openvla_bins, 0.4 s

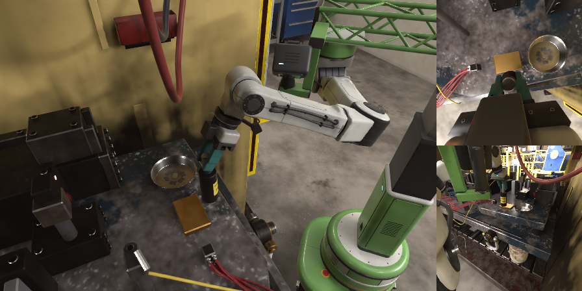R -32 43 754, -40 80 46, -40 -60 69, 29. Camera 859, -1 -76 -65

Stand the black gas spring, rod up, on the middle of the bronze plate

102 151 121 128 128 128 0
